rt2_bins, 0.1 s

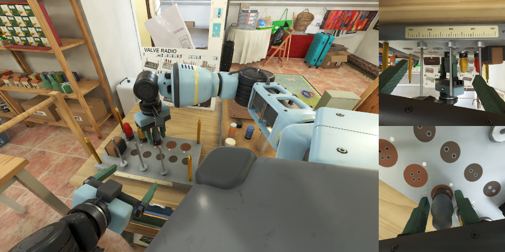R 507 -348 908, 0 0 -100, 26 97 0, 44. L 411 -170 955, 33 -83 -45, 94 26 20, 110. Base. Head -55 40. Camera 162 -70 1321, 44 -63 -64, -82 -57 0

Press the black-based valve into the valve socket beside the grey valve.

0 128 128 128 128 128 128 154 128 128 128 128 128 128 0 128 128 128 128 128
